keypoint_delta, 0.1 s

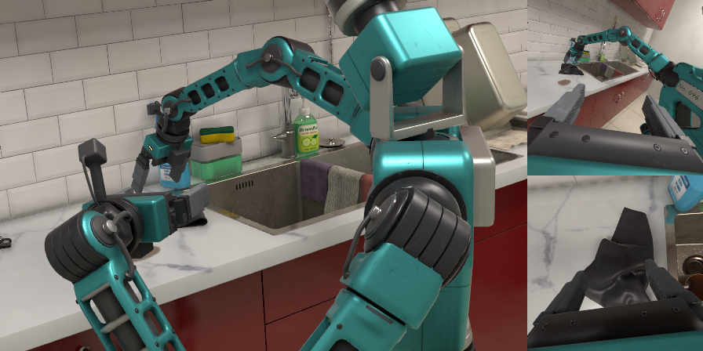R -263 512 1759, -36 86 35, 71 0 71, 94. L -146 322 1024, 30 7 95, 95 -9 -29, 94. Camera 1451, -2 28 96, 100 6 0

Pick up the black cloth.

R500500500
